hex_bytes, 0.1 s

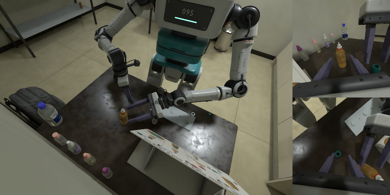R -58 632 493, 20 98 -7, 16 -10 -98, 52. L -47 627 368, -91 38 -17, -19 0 98, 71. Base. Camera 695, 5 79 61, 100 -6 0

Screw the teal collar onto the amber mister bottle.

8187DB81D87276076F98E7CF803813813837800711800800800
